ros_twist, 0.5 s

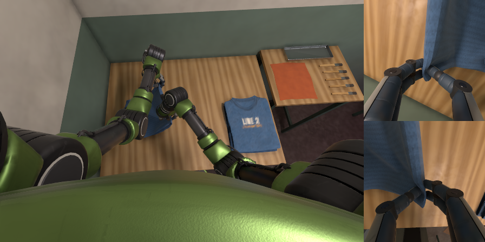R 411 89 155, 13 -12 -98, 37 -92 16, 1, tips 0 -13 145, 12 5 148, -12 5 147. L 606 173 156, 10 -22 -97, -38 89 -24, 1, tips 0 12 145, 12 -6 148, -12 -6 147. Base. Camera 89 5 980, 35 2 -94, 7 -100 0

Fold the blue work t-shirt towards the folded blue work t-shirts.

right_twist: {linear: {x: 0.036, y: -0.047, z: 0.057}, angular: {x: -0.16, y: -0.08, z: 0.19}}
right_gripper: {position: 0.000}
right_thumb: {thumb_x: 0.000, thumb_y: 0.000, thumb_z: 0.000}
right_index: {index_x: 0.000, index_y: 0.000, index_z: 0.000}
right_middle: {middle_x: 0.000, middle_y: 0.000, middle_z: 0.000}
left_twist: {linear: {x: 0.011, y: -0.003, z: 0.055}, angular: {x: -0.14, y: -0.10, z: 0.20}}
left_gripper: {position: 0.000}
left_thumb: {thumb_x: 0.000, thumb_y: 0.000, thumb_z: 0.000}
left_index: {index_x: 0.000, index_y: 0.000, index_z: 0.000}
left_middle: {middle_x: 0.000, middle_y: 0.000, middle_z: 0.000}
cmd_vel: {linear: {x: 0.000, y: 0.000}, angular: {z: 0.000}}
